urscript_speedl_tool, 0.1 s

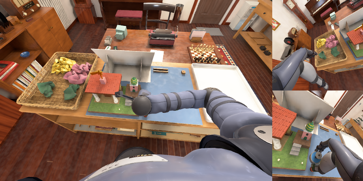R 21 546 289, -12 99 7, 38 -2 93, 38, tips 15 19 124, 23 71 125, 6 71 125, -10 43 56, -22 42 51. L -522 248 178, 0 100 0, 20 0 -98, 96, tips 15 12 123, 21 -106 124, 4 -106 125, -13 -107 122, -28 -104 102. Base. Head -11 56. Camera 712, 0 83 56, 100 0 0

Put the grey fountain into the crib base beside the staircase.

speedl(in_tool([0.069, -0.066, 0.028, -0.06, -0.01, 0.52]), a=5) # right
rq_move(195) # right
set_thumb([0.000, 0.000, 0.000]) # right
set_index([0.000, 0.000, 0.000]) # right
set_middle([0.000, 0.000, 0.000]) # right
set_ring([0.000, 0.000, 0.000]) # right
set_little([0.000, 0.000, 0.000]) # right
speedl(in_tool([0.000, 0.000, 0.000, 0.00, 0.00, 0.00]), a=5) # left
rq_move(0) # left
set_thumb([0.000, 0.000, 0.000]) # left
set_index([0.000, 0.000, 0.000]) # left
set_middle([0.000, 0.000, 0.000]) # left
set_ring([0.000, 0.000, 0.000]) # left
set_little([0.000, 0.000, 0.000]) # left
set_base([0.000, 0.000, 0.00])
set_head([0.00, 0.00])
